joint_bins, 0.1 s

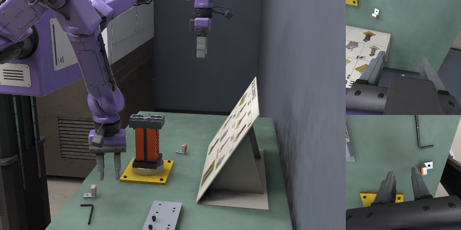R joints 127 21 19 133 76 33 153, 327 -184 78, 0 0 -100, -94 -35 0, 32. L joints 144 66 44 108 76 108 7, 461 337 331, 0 -1 -100, -12 99 -1, 72. Torso joints 823. Base. Camera 788 -1147 593, -27 91 -31, 96 28 0

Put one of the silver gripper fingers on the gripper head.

129 128 128 131 123 128 133 88 131 131 127 132 126 130 128 194 128 121 128 128
